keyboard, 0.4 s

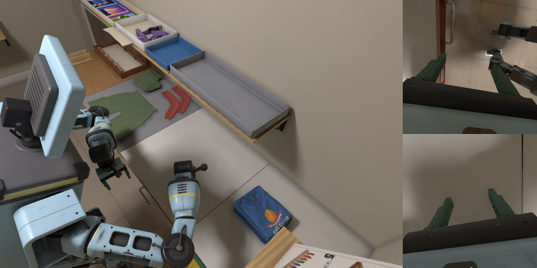R -18 978 529, 12 98 19, 65 7 -76, 70. L -358 978 546, 13 99 -6, -82 7 -57, 90. Base. Camera 1831, 3 75 66, 100 -3 0

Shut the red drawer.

esc
